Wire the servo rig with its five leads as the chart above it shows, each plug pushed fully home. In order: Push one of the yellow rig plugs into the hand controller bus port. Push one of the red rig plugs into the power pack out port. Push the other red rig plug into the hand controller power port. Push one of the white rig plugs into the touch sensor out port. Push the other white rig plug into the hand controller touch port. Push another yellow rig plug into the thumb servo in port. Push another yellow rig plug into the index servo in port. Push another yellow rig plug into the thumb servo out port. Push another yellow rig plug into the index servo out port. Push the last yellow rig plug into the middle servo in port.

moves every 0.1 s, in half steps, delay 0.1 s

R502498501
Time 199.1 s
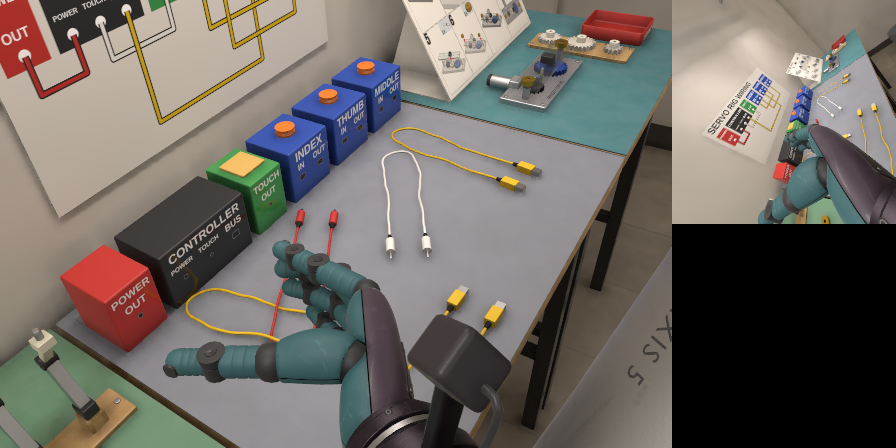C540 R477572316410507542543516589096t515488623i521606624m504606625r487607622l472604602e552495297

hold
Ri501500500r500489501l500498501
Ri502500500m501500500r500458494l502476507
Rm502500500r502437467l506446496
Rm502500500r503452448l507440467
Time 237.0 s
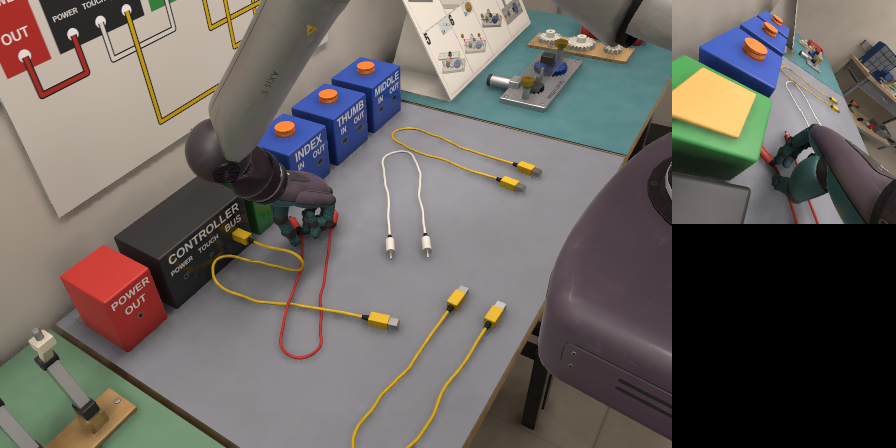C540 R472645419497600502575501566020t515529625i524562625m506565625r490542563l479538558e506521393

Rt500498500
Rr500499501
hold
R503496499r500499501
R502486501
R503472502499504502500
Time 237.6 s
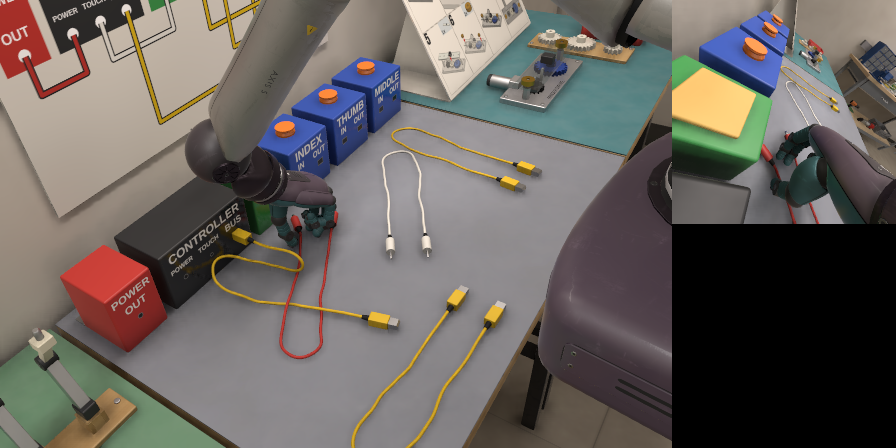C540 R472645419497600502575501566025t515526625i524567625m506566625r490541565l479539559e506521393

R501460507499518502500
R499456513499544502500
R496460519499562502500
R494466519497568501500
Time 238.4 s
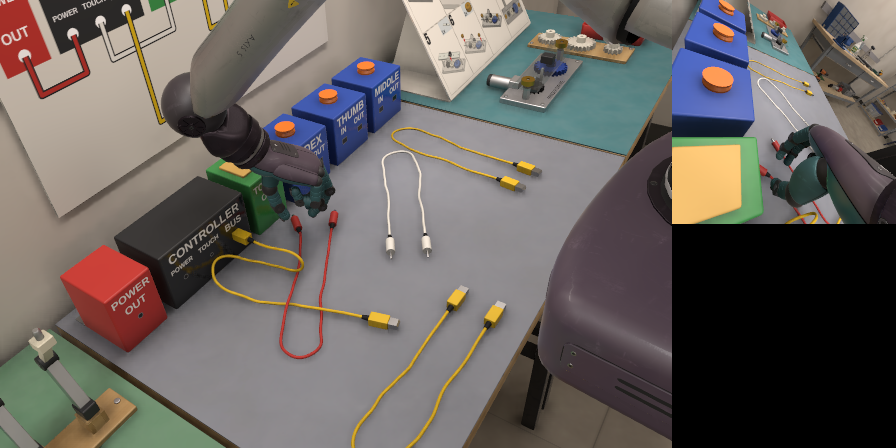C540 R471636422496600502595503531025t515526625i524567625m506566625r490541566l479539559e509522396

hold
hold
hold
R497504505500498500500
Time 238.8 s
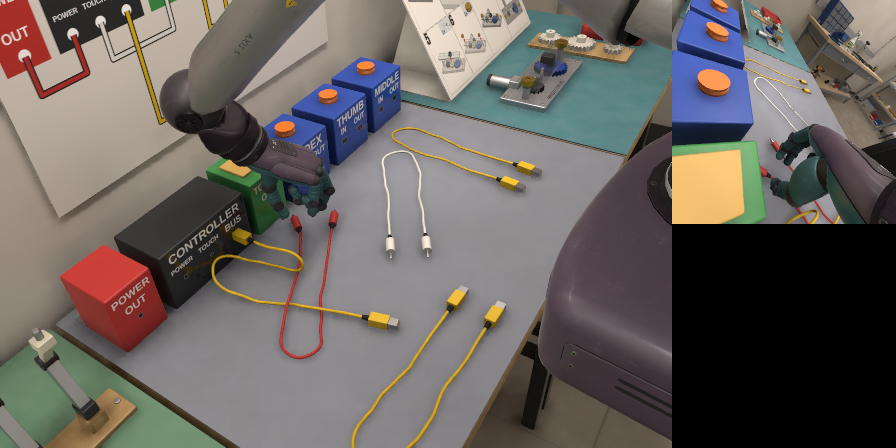C540 R471636423497600502595503530025t515526625i524567625m506566625r490541566l479539559e509522396

R494514510500496500500
R492528514500494500500
R492540514500494500500
R494542510500494500500
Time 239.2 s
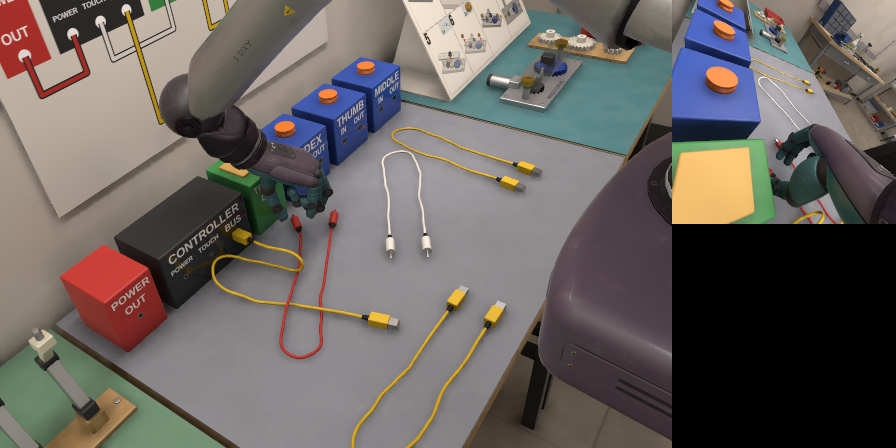C540 R469639424497600502595503532025t515526625i524567625m506566625r490541566l479539559e507526396

R497540505
R501528503
R502518501
hold
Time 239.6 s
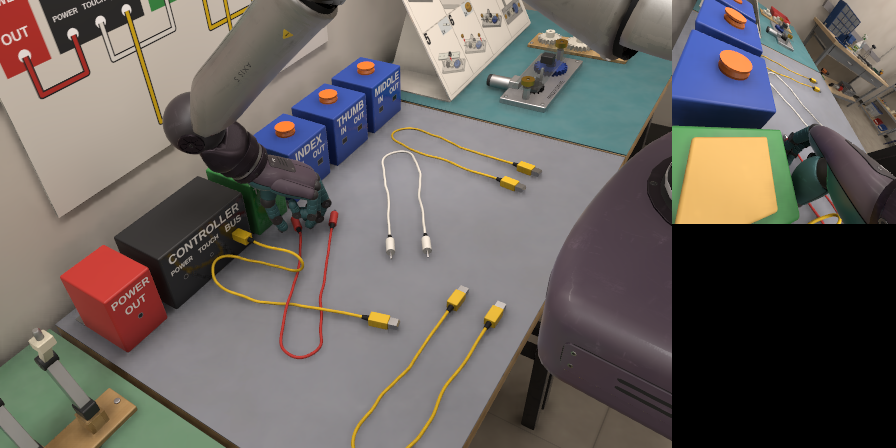C540 R469645425497600502594502534025t515526625i524567625m506566625r490541566l479539559e506530397

R503504499
hold
hold
Rt500506500i500496500m500496500
hold
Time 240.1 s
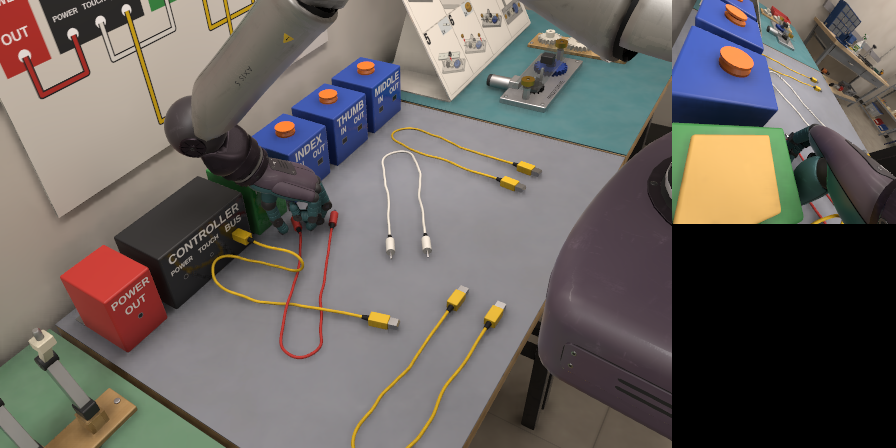C540 R469645425497600502594502534023t515528625i524566625m506565625r490541566l479539559e506531397

Rt500505500i500496500m500496500
Rt500505500i500496500m500496500
Rt500505500i500496500m500496500
Rt500505500i500495500m500496500
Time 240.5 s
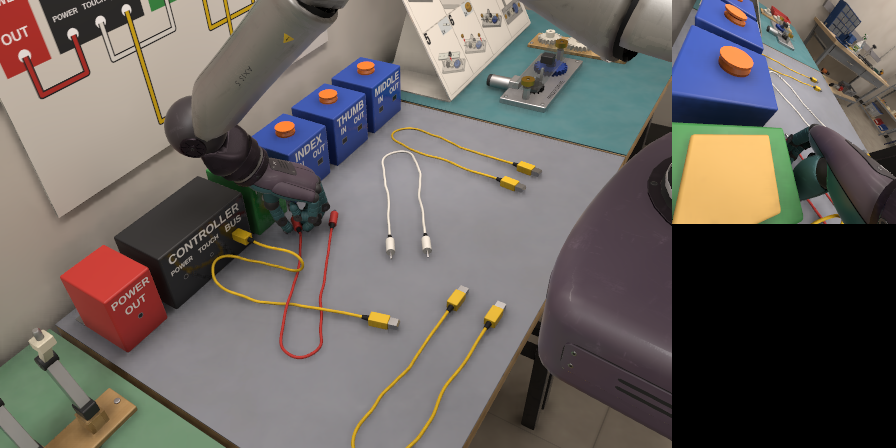C540 R469645425497600502594502534011t515534625i524561625m506560625r490541566l479539559e506531397

R502500501t500501499i500497500m500496500
Rt500504499i499499500m500499500
Rt501510497i499497499m500498499r500500499l500501499
Rt502516495i498494498m500496498r500500497l501500497
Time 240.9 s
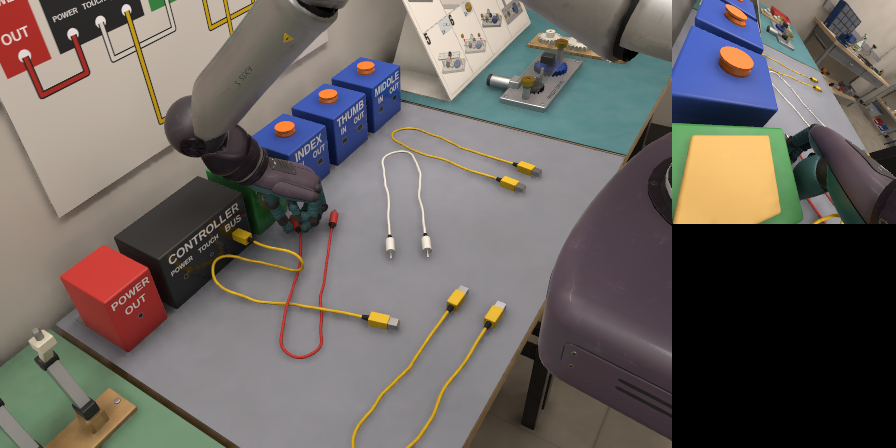C540 R469645425497600502594502534008t515536625i524559626m506558625r490541566l479539559e506531397

Rt502517494i499493497m500494497l501500497
Ri499492497m499493497r500500497l501500497
Rr500500497l500500497
Rt502513496
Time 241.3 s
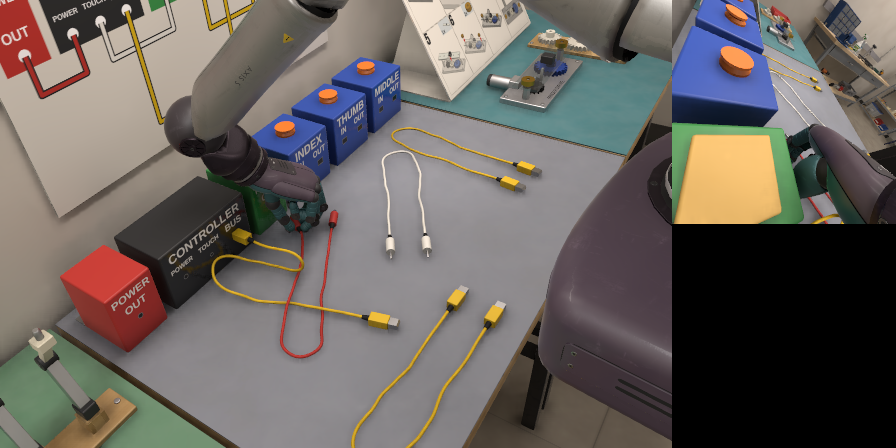C540 R469645425497600502594502534006t515537624i524559625m506558625r490541561l479539555e506531397

Rt502515495m500493497r500500497l500501498
Rl500501498
Rr499501497
R503496499l500501499
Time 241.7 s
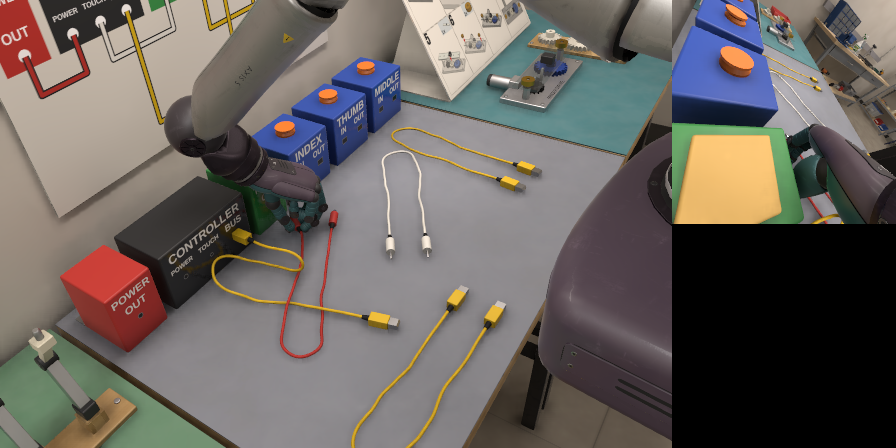C540 R469645425497600502594502534006t515537624i524559625m506558625r490541558l479540552e506531397

R503488499
R504472497r500501499l500501499
R505452496502500501500
R511438481504498505500e511436488
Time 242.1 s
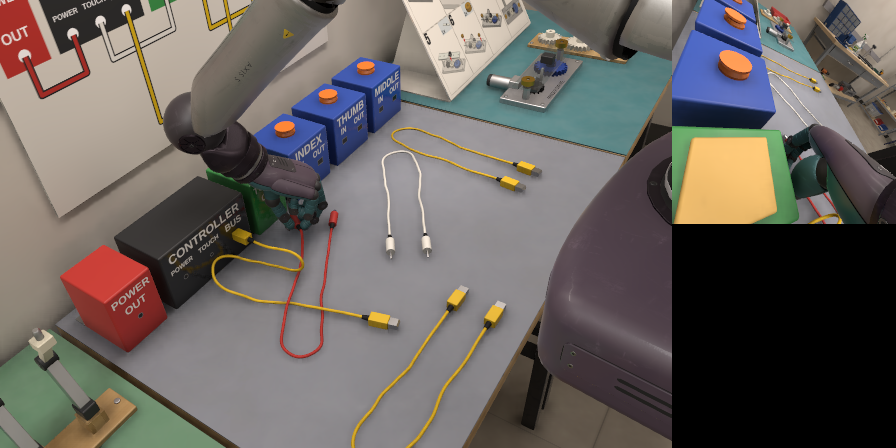C540 R469642425497600502594502534006t515537624i524559625m506558625r490542557l478541551e507528397

R519428458507494508500
R533430424510488515500
R547436391515484522500
R554448365519480527500
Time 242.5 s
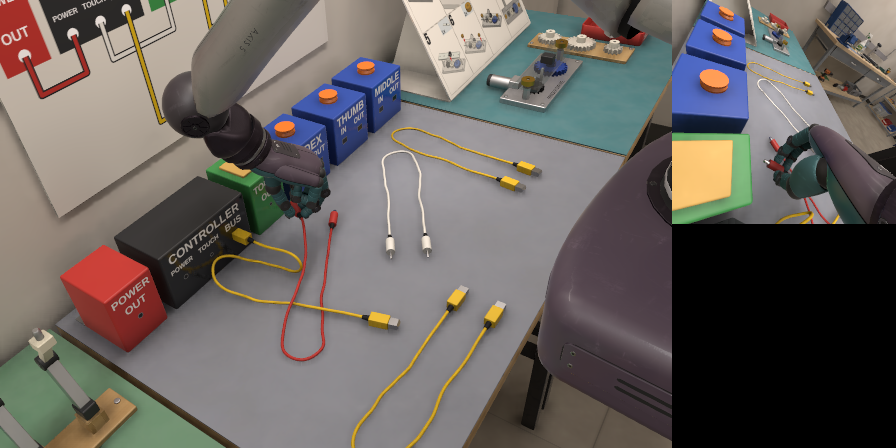C540 R472632416490599507592507538006t515537624i524559625m506558625r490542557l478541551e510513392

R552456346521476528500
R532466339519472524500
R505476338514468519500
R470486348508464511500
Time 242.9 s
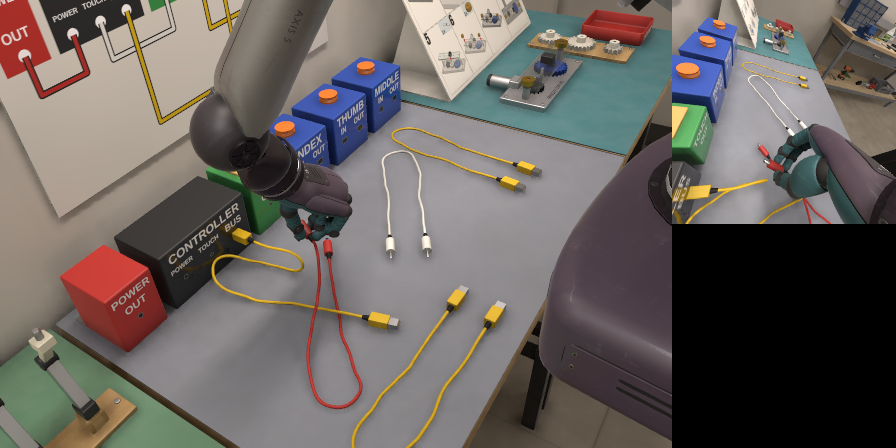C540 R477626393475596515584514552006t515537624i524559625m506558625r490542557l478541551e510498379

R433496362501462503500
R398506383496462491500
R371514407493464480500
R354524433491466470500
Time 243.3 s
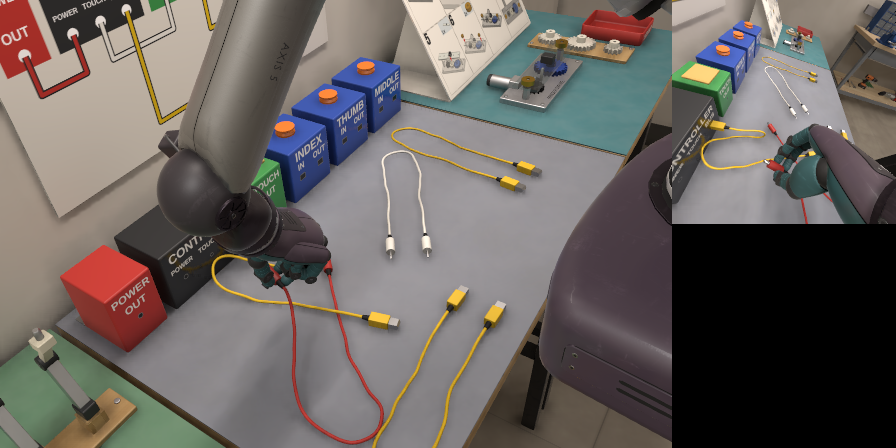C540 R463626374474596510573512568006t515537624i524559625m506558625r490542557l478541551e502501370

R346534455490470465500
R360540477490476465500
R382544489491482472500
R416542499493488480500
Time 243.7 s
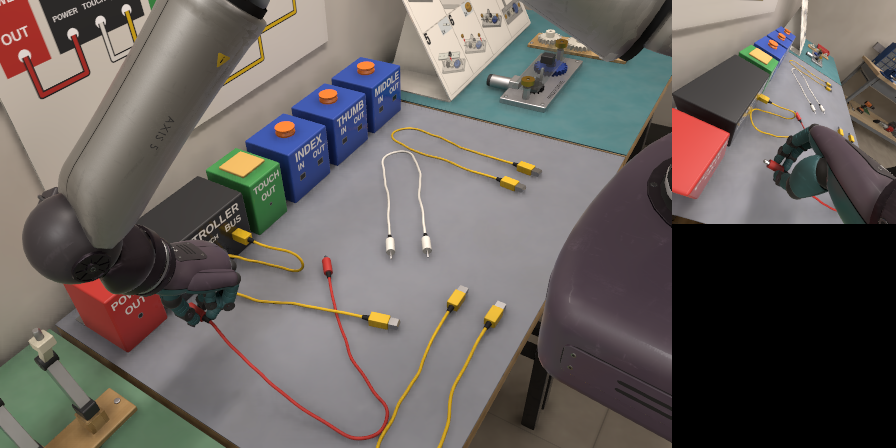C540 R441632368492600502564504577006t515537624i524559625m506558625r490542557l478541551e491520366

R448534503
R472524505
hold
hold
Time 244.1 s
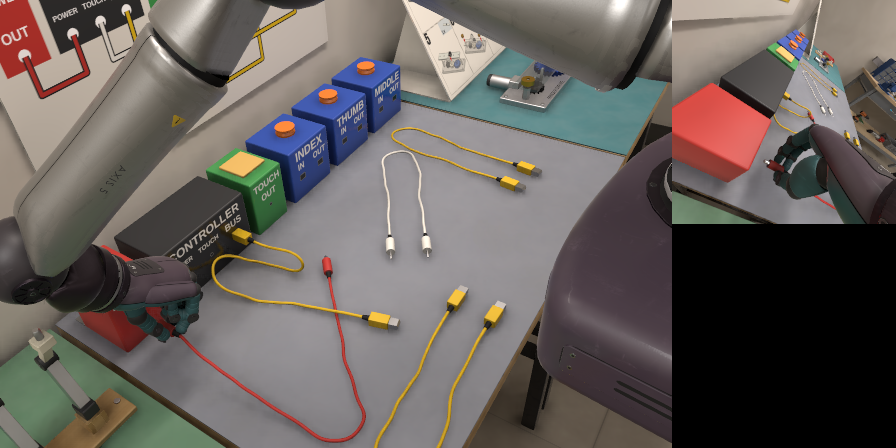C540 R435637368497600500562502579006t515537624i524559625m506558625r490542557l478541551e487529364

hold
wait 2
R502498501
R498498503
R495498504
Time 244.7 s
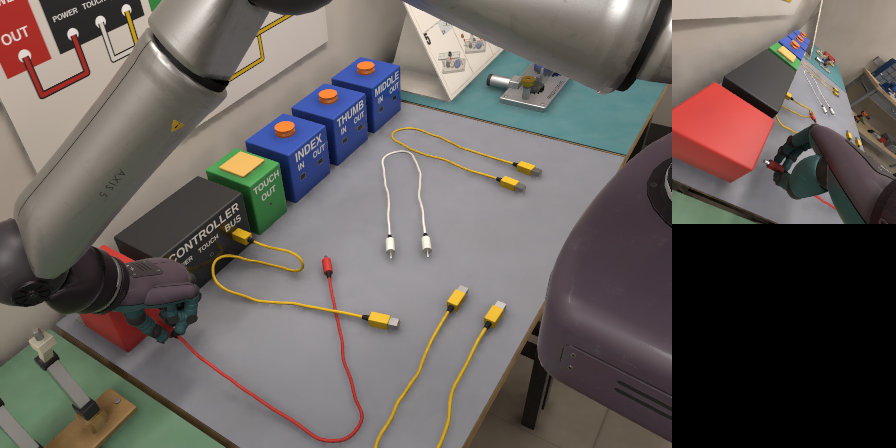C540 R434637368496600500562502579006t515537624i524559625m506558625r490542557l478541551e487529364

R492498507
R490498506
R490498506498500499500
R489498508t502514495i498491497m500492496r500501499l500501500
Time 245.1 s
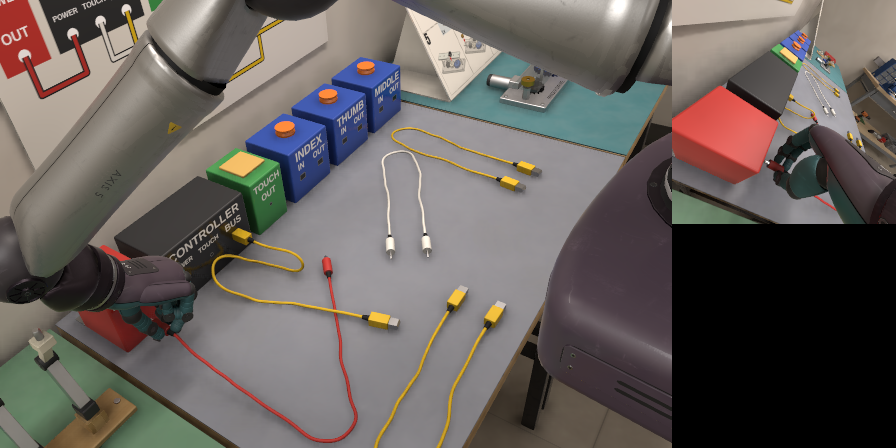C540 R432637369497600500562502579006t515537624i524559625m506558625r490542557l478541551e487531364

R489496508
R489496508
R489496508t502512496i498493498m499494497
R491498509t502510497i498494498m499495497
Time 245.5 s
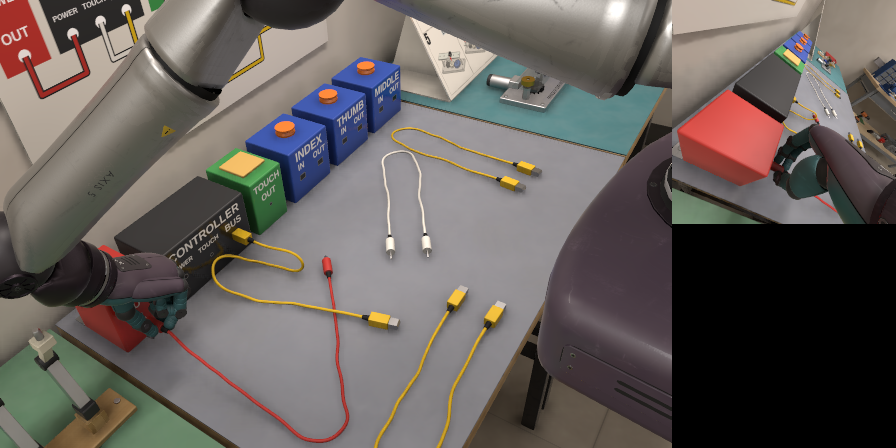C540 R430637370497600499562502579006t515537624i524559625m507558625r490543556l478542551e486532363

R491498509
R492500507
R490498506m500496499
R487498507t502511497
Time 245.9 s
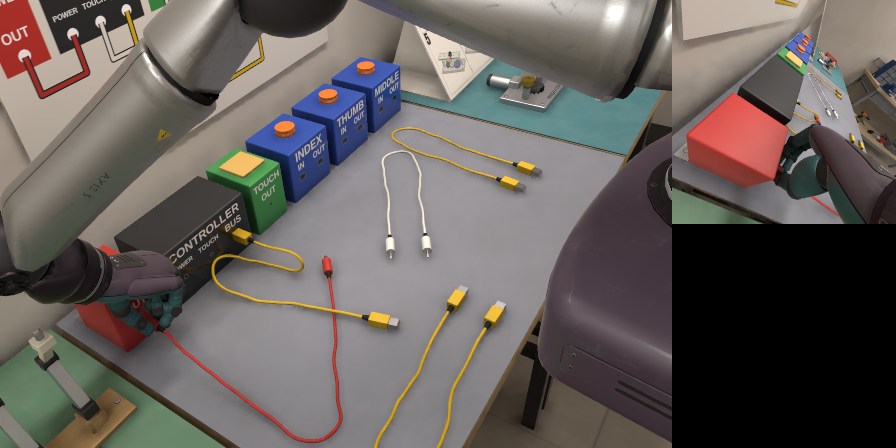C540 R429637371497600499562502579006t515537624i523559625m506557624r490543556l478542551e486534363

R485496506t502512496i499493498m500495498
R484496507t502513496i499492497m500493497
R482496508t502514495i499491496
R482496508
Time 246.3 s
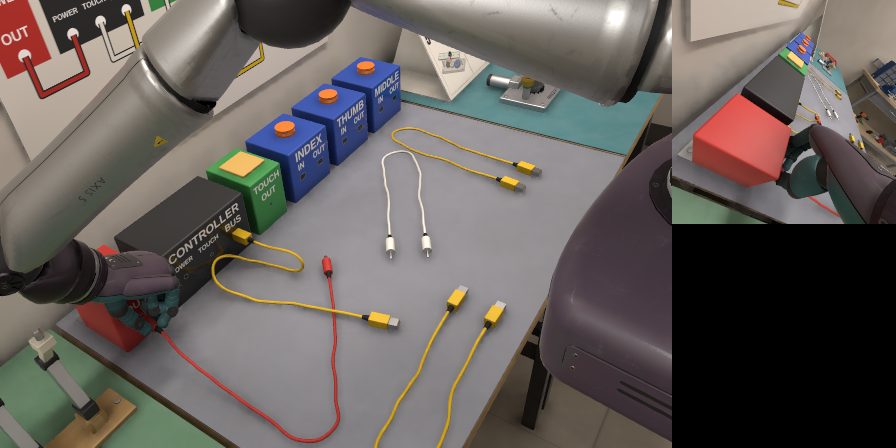C540 R428637371498600499562502578006t514538624i523559625m506558625r490543556l478542551e486536362

R481496510t503513495i499491497
R484498507
R486500504t505505498i499494498
R485502503t504499501i500496499m499495497r500500501l501499501
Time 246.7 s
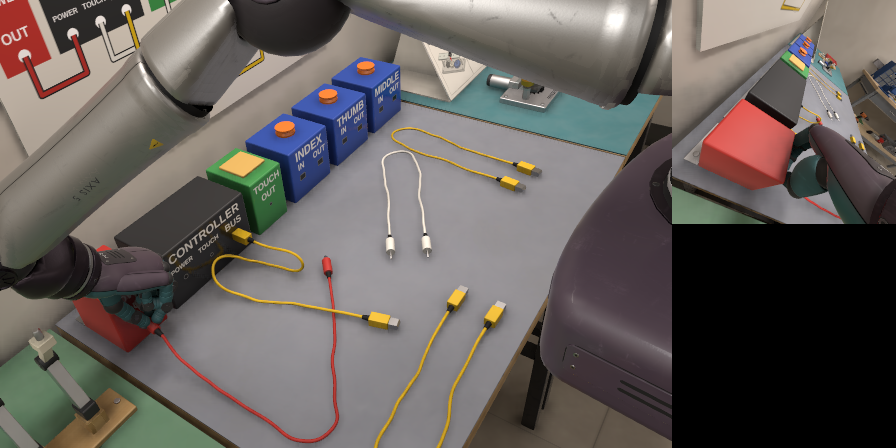C540 R426636373498600499562502578000t513543622i523558625m507558625r490543556l478542551e485537362

R484502505t504499501r500499503l501499502
R481502505t503502500i500497500m500498499l501499503
R481502505
R500500500500498500500i500496499r500499502l500499502
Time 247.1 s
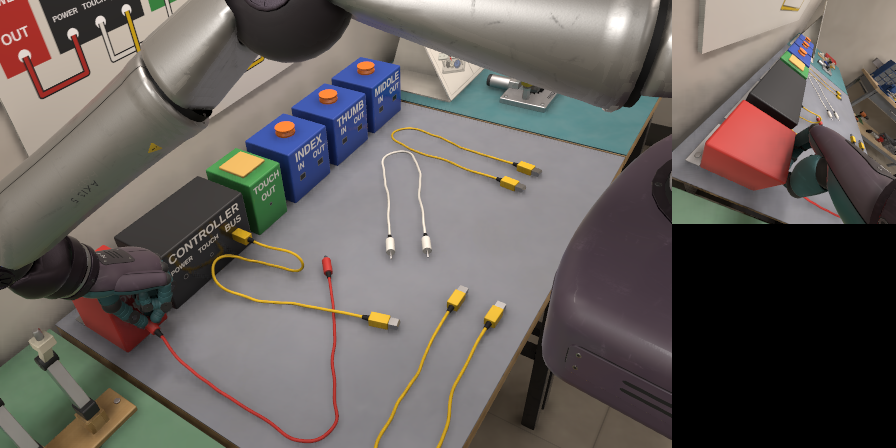C540 R426636373497600500563502578002t513543623i523560626m506559625r490542559l479541554e485538361

R503502499
hold
hold
hold
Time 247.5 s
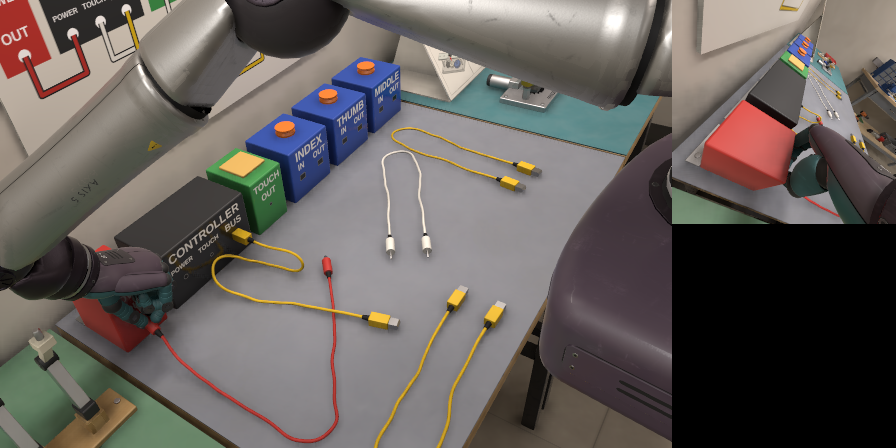C540 R426636373497600500563502578002t514542623i523560625m507558625r490541561l478540555e485537362

hold
R501502498
R504502497
R505502498
R506502497
hold
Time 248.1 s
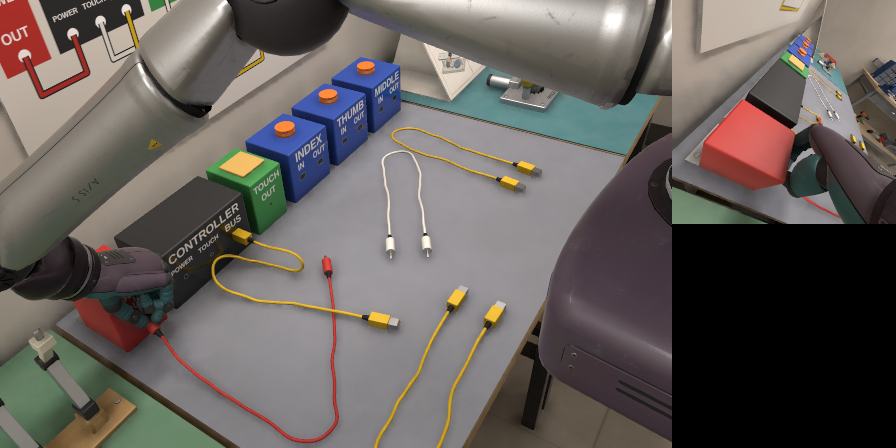C540 R426636373497600500562502578002t514542623i523559625m507558625r490541561l478540555e485536362

hold
Rt500503499
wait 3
R501504498497500501500
R498506499
R496506500
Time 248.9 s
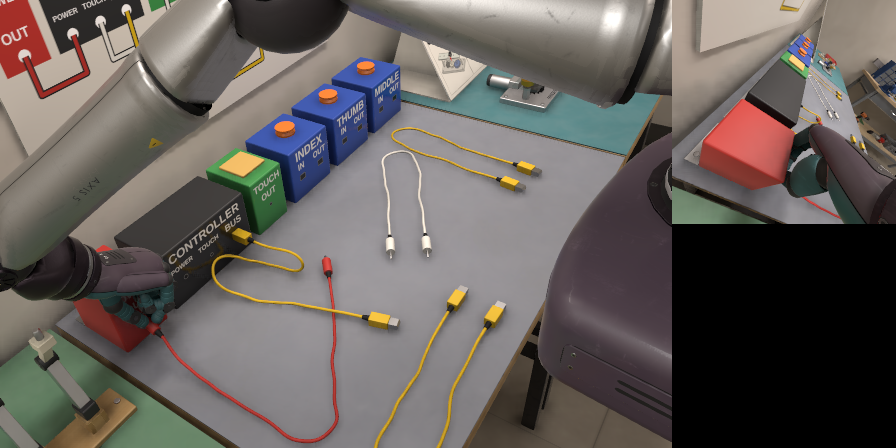C540 R426636373497600500562502578001t514542623i524559625m507558625r490541561l478540555e485536362

R493504501
R493504501t501502500
R490504501
R489504503
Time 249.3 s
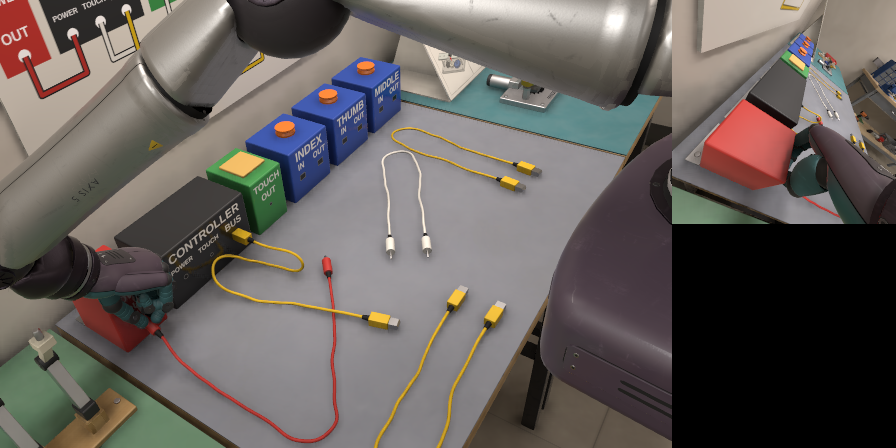C540 R426636373497600499563502578002t514543623i523560626m507559625r490541561l478540555e485537362

R486504504
R484504505
R483504506
R481504505
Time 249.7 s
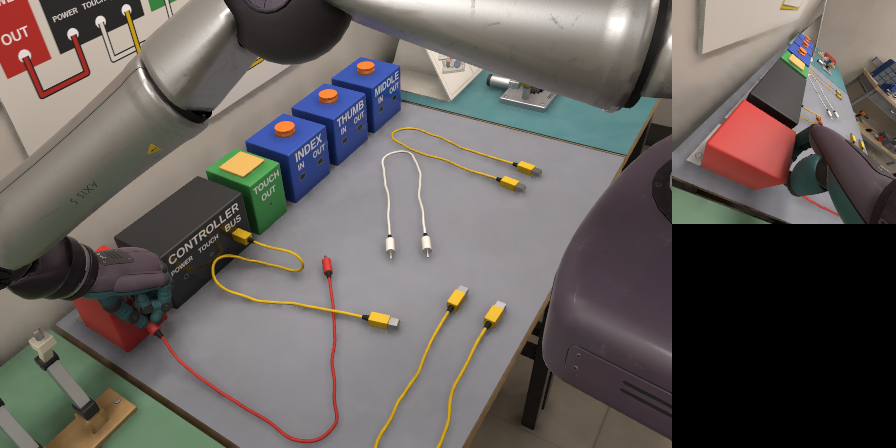C540 R425636373497600500563502577002t513543623i522560626m507559625r490541561l478540555e485538361

hold
R499502502500500500500
R499502502498498499500
R499502502498496499500
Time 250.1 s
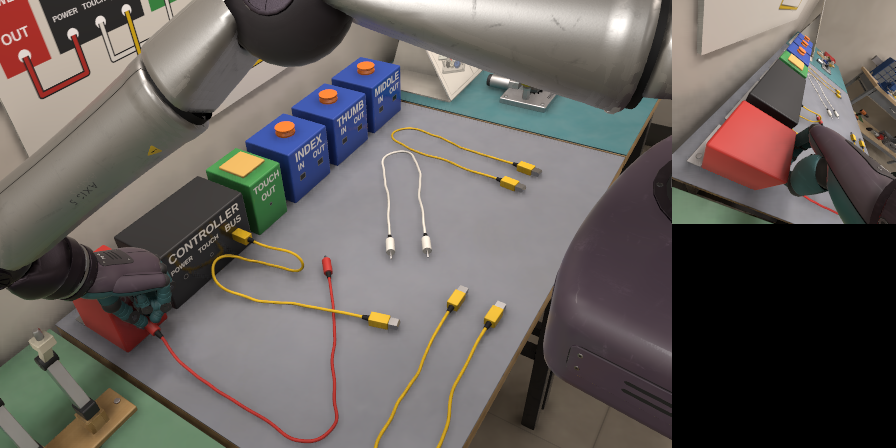C540 R425636373497600500564502577002t512543623i523560626m507559625r490541561l478540555e485538362

hold
Rt503502499m499497499
hold
R496502503i500496499m500498499
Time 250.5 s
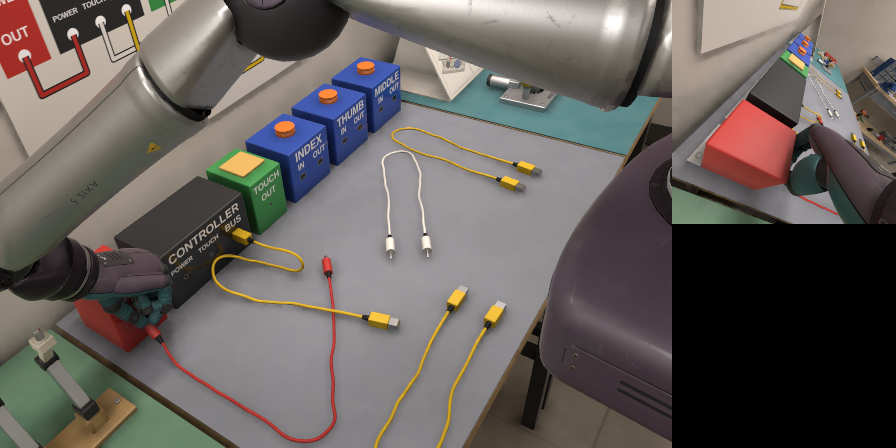C540 R425637373497600500563502577000t514544622i523559625m506556624r490541561l478540555e485538362

R499502502498496499500t501503499i500495499
Rt501504499m500498500r500501499l501500499
R502502501m500498500r500501498
Rt501501500i500497499m500499500r500500499
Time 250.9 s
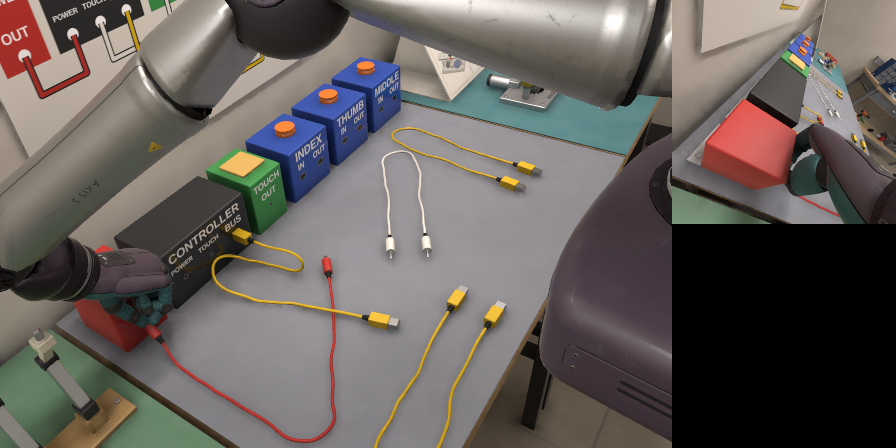C540 R426637373497600500563502578000t515545622i523557625m506555624r490542560l479540554e485537362

Ri500497499
Rr500500501l500500501
hold
hold
R502498501500500500500
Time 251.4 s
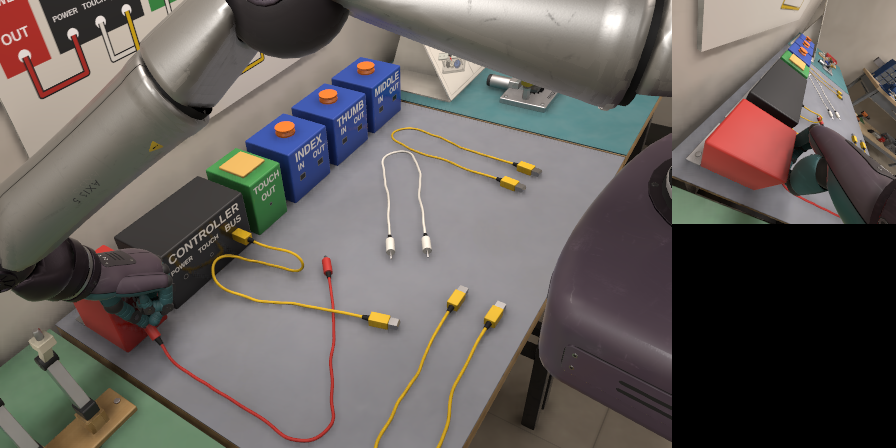C540 R426637373497600500562502578000t515545622i523557625m506555624r490542560l479540555e485537362

hold
hold
hold
R503498499500500500500
hold
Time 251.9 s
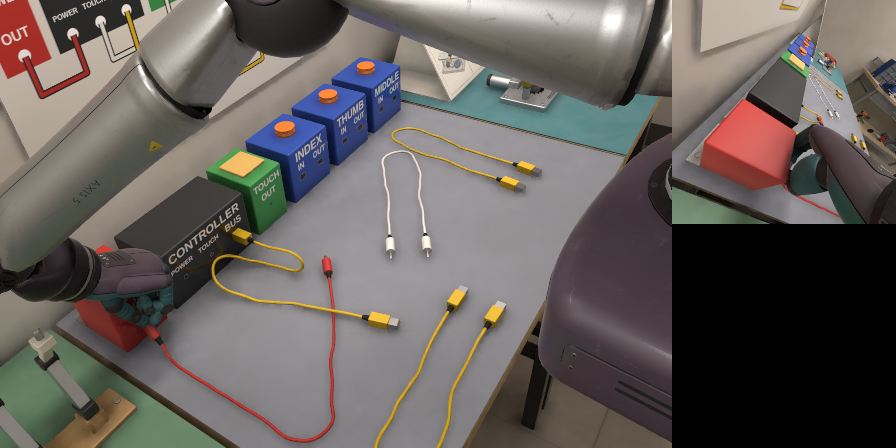C540 R426637373497600500563502578000t515545622i523557625m506555624r490542560l479540555e485537362

hold
hold
hold
hold
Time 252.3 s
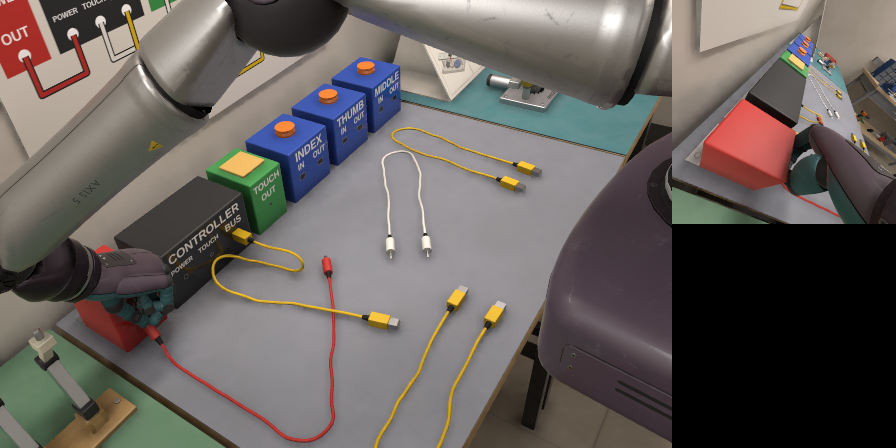C540 R426637373497600500563502578000t515545623i523556625m506555624r490542560l479540555e485537362

hold
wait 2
R502500501t501498500i501500500m500501500r500499501l500500501
R499500502498498499500t500491501i501505500m500506500r500499503l500500502
Rt500484502i501509501m500510501r500499505l500499504
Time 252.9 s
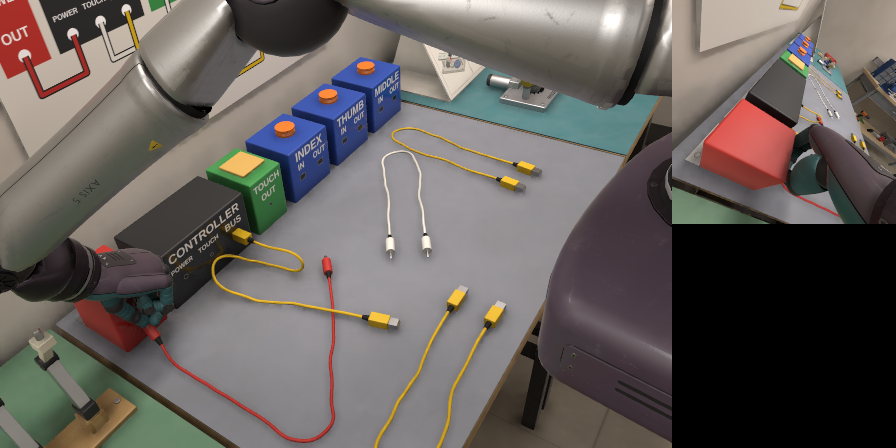C540 R426637373497600500563502578000t515544622i523556625m506556624r490541561l478540555e485537362

R499500502t500485502i500510501m500510501
R501500503498498499500i500509501l500500502
Rt500496500i501507500
hold
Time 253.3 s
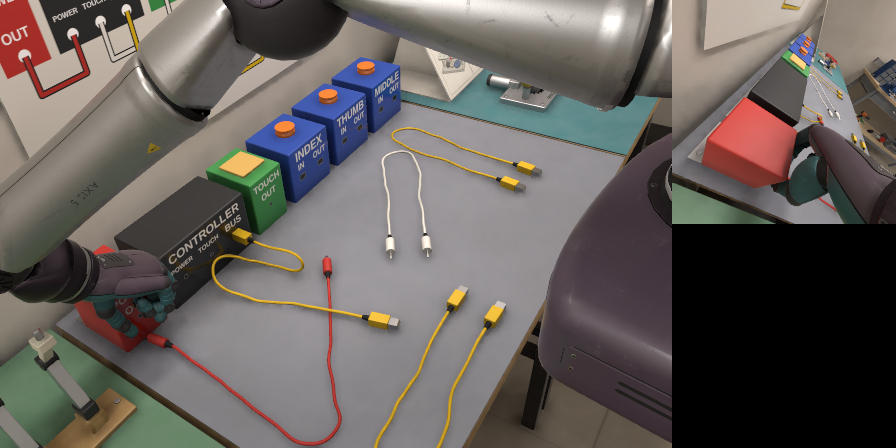C540 R425637372497600500562502578024t515528625i523566625m506567625r490540565l478539559e485537362

hold
hold
R505496503
R513494498i501501500
R523492492
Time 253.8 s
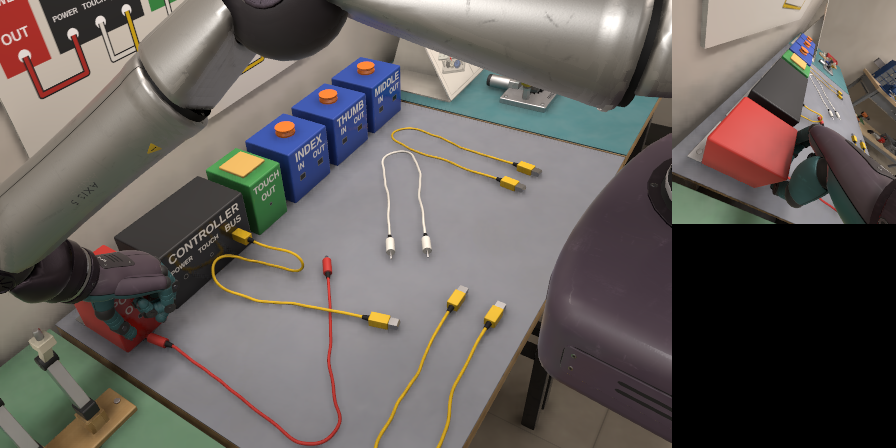C540 R426637372497600499562502578026t515527624i524569625m506567625r490540566l478539559e485537362

R536490481i501499500
R551490471i500498500
R555488467
R555488467
